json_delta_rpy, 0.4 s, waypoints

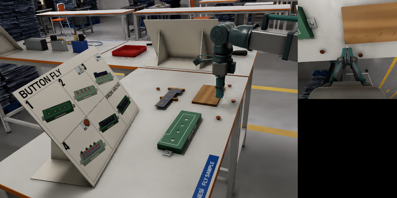R 683 6 56, 1 0 -100, 28 -96 0, 1. Base. Camera 262 778 468, 65 -62 -44, -71 -70 -8

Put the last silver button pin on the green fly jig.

{"arm": {"position": {"x": 12.1, "y": 113.7, "z": 1.2}, "rotation": {"roll": 1.3, "pitch": -4.5, "yaw": 0.0}, "grip": 0.00}}
